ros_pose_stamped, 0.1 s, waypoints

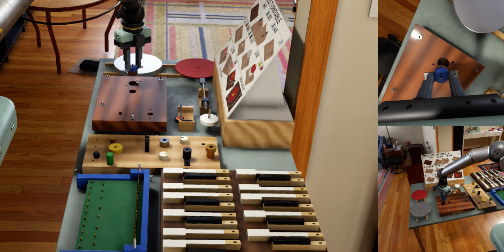R 458 429 880, 0 -1 -100, 81 59 -1, 30. Base. Camera 544 -1274 1673, 5 86 -51, 100 -3 5
pose: {position: {x: 0.4580, y: 0.4291, z: 0.8800}, orientation: {x: 0.452, y: 0.892, z: -0.003, w: 0.001}}
gripper: {position: 0.0302}
base: {forward: 0.0000, left: 0.0000, turn_left: 0.000}

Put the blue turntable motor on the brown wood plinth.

pose: {position: {x: 0.4585, y: 0.4360, z: 0.8593}, orientation: {x: 0.432, y: 0.902, z: 0.002, w: -0.001}}
gripper: {position: 0.0000}
base: {forward: 0.0000, left: -0.0003, turn_left: 0.000}
